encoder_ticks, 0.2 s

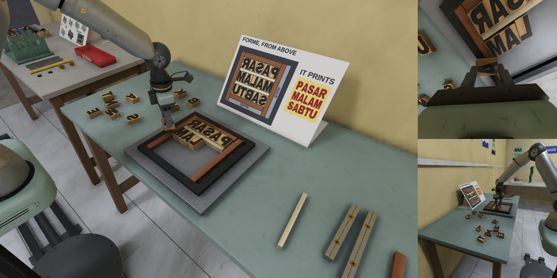R joints 5 29 -18 105 12 47 -2, 514 -165 91, 0 0 -100, -45 -89 0, 49. Torso joints 486. Base. Camera 113 -730 587, 55 51 -66, 67 -74 -1
2107,2381,1842,3243,2185,2588,2022,49,486,0,0,2048

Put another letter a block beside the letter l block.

2125,2415,1797,3193,2223,2614,2143,38,486,0,0,2048
